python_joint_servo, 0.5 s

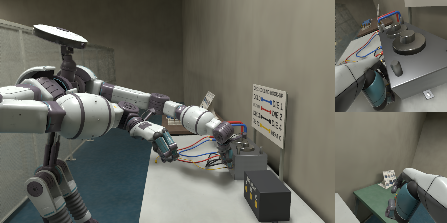R joints 145 87 -143 137 18 -95 125, 556 -519 311, 51 -25 -83, 31 -84 44, 9, tips 24 38 134, 26 79 136, 9 54 93. L joints 89 4 -94 49 57 -95 147, 868 8 50, 19 -13 -97, 7 -99 14, 0, tips 22 -47 133, 28 -71 136, 9 -56 78. Torso joints 540. Base. Camera 543 -1280 619, 0 98 -19, 100 -1 -3
right.servo_j([2.527, 1.510, -2.494, 2.394, 0.310, -1.665, 2.186])
right.gripper.move(0.009)
right.move_thumb(0.024, 0.038, 0.134)
right.move_index(0.026, 0.079, 0.136)
right.move_middle(0.009, 0.054, 0.093)
left.servo_j([1.555, 0.065, -1.639, 0.856, 1.001, -1.656, 2.562])
left.gripper.move(0.000)
left.move_thumb(0.022, -0.047, 0.133)
left.move_index(0.028, -0.071, 0.136)
left.move_middle(0.009, -0.056, 0.078)
torso.move(0.540)
base.move(0.000, 0.000, 0.000)

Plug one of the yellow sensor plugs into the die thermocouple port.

right.servo_j([2.528, 1.511, -2.494, 2.395, 0.310, -1.666, 2.185])
right.move_thumb(0.024, 0.037, 0.133)
right.move_middle(0.009, 0.053, 0.092)
left.servo_j([1.555, 0.063, -1.638, 0.852, 1.002, -1.657, 2.561])
left.gripper.move(0.002)
left.move_thumb(0.022, -0.042, 0.133)
left.move_index(0.027, -0.076, 0.136)
